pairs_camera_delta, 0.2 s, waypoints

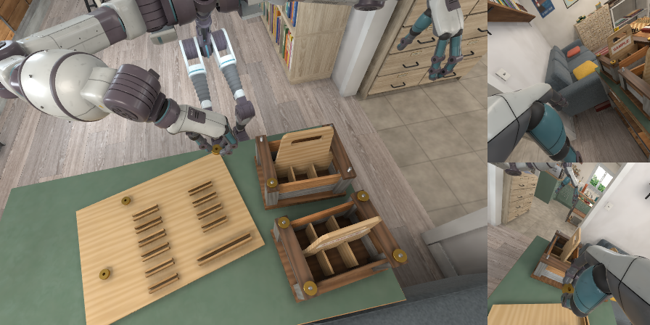R -79 -41 641, 7 50 86, 100 -3 -7, 18, tips 23 41 152, 33 79 154, 9 80 154. L 512 -304 684, 8 50 86, -34 -80 49, 119, tips 21 14 152, 30 -130 154, 6 -130 154. Camera 1523, -7 -50 -86

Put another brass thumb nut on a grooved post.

R: position x=+45 y=-35 z=+7 rotation rx=+0.2 ry=-3.4 rz=-6.2 grip=-15 thumb thumb_x=+2 thumb_y=+25 thumb_z=-9 index index_x=-2 index_y=-11 index_z=-3 middle middle_x=-1 middle_y=-15 middle_z=-6 | L: position x=+0 y=+0 z=+0 rotation rx=-0.1 ry=+0.0 rz=+0.0
